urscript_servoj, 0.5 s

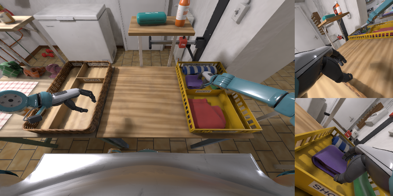R joints 62 56 -83 80 26 -30 64, 600 -379 48, 21 -1 -98, 98 -5 21, 61, tips 15 9 124, 21 84 125, 4 87 125. L joints 56 95 -80 126 119 -19 -28, 355 283 162, -2 -39 -92, -84 51 -19, 41, tips 15 -19 125, 21 -75 125, 4 -75 125. Torso joints 340. Base. Head 0 57. Camera 127 0 582, 54 0 -84, 0 -100 0
servoj([1.0832, 0.9744, -1.4463, 1.4009, 0.4618, -0.5303, 1.1183]) # right
rq_move(92) # right
set_thumb([0.015, 0.009, 0.124]) # right
set_index([0.021, 0.084, 0.125]) # right
set_middle([0.004, 0.087, 0.125]) # right
servoj([0.9809, 1.6582, -1.3937, 2.2003, 2.0754, -0.3349, -0.4827]) # left
rq_move(146) # left
set_thumb([0.015, -0.019, 0.125]) # left
set_index([0.021, -0.075, 0.125]) # left
set_middle([0.004, -0.075, 0.125]) # left
set_torso([0.340])
set_base([0.000, 0.000, 0.0000])
set_head([0.0008, 1.0002])

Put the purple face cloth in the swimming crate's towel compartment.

servoj([1.1505, 1.0694, -1.4458, 1.4900, 0.5660, -0.5330, 1.0210]) # right
rq_move(84) # right
set_thumb([0.015, 0.007, 0.124]) # right
set_index([0.021, 0.086, 0.125]) # right
servoj([0.9804, 1.6585, -1.3932, 2.2018, 2.0719, -0.3343, -0.4792]) # left
set_thumb([0.015, -0.018, 0.125]) # left
set_middle([0.004, -0.074, 0.125]) # left
